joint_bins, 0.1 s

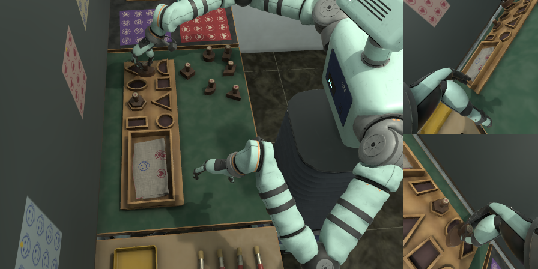R joints 72 57 -55 74 86 -69 42, 669 -283 121, -4 -2 -100, 99 16 -4, 15, tips 12 23 105, 18 51 106, 3 49 105. L joints 45 52 -28 129 79 -110 81, 473 173 137, 0 1 -100, -97 26 0, 81, tips 13 10 103, 18 -89 104, 3 -90 106. Torso joints 207. Base. Camera 581 623 1095, -7 -53 -85, -100 9 3

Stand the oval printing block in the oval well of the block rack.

130 120 129 113 130 131 113 1 128 128 128 128 128 128 128 128 128 128 128 128 128 128 128 128 255 128 128 128 128 128 128 128 128 128 128 128 128 128
